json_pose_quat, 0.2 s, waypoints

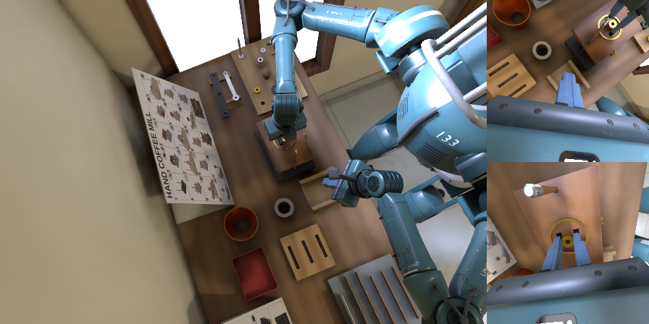R 394 -181 122, 1 0 -100, -100 0 -1, 21. L 350 9 186, 36 -41 -84, -74 -67 1, 0. Base. Camera 576 215 1241, -3 -31 -95, -93 37 -9
{"right": {"position": [0.394, -0.181, 0.122], "rotation": [0.005, -0.707, 0.707, -0.004], "gripper": 0.021}, "left": {"position": [0.350, 0.009, 0.186], "rotation": [0.118, 0.876, -0.389, 0.259], "gripper": 0.000}, "base": [0.000, 0.000, 0.000]}

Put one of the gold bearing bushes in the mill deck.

{"right": {"position": [0.393, -0.182, 0.118], "rotation": [0.002, -0.707, 0.707, -0.004], "gripper": 0.010}, "left": {"position": [0.351, 0.009, 0.186], "gripper": 0.001}}
